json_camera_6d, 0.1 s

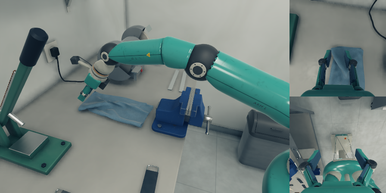R 688 -155 740, -2 81 58, 95 20 -24, 96. L -238 -11 760, -56 54 63, 27 -59 76, 39. Camera 1418, 2 -81 -58
{"right": {"position": [0.688, -0.155, 0.740], "rotation": [0.314, -0.544, 0.778, 0.949, 0.200, -0.243], "gripper": 0.096}, "left": {"position": [-0.238, -0.011, 0.760], "rotation": [-0.782, -0.595, -0.186, 0.273, -0.595, 0.756], "gripper": 0.039}}

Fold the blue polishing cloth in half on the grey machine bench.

{"right": {"position": [0.687, -0.155, 0.740], "rotation": [0.314, -0.545, 0.778, 0.949, 0.200, -0.243], "gripper": 0.096}, "left": {"position": [-0.238, -0.008, 0.755], "rotation": [-0.767, -0.626, -0.137, 0.309, -0.548, 0.777], "gripper": 0.039}}
